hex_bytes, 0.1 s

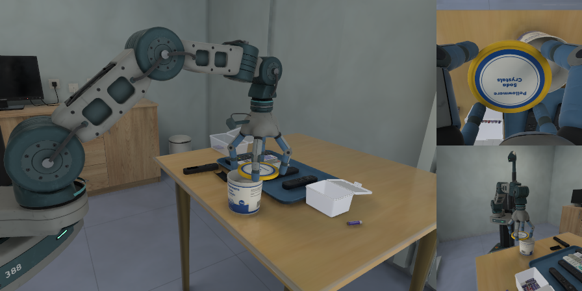R 116 286 723, 0 100 0, 24 0 97, 113, tips 0 -65 157, 66 0 158, 0 67 157, -66 0 157. Camera 443, 0 30 95, 100 -1 0

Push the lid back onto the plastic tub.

86D8728088008008006398008008008008008008008008007F4800800
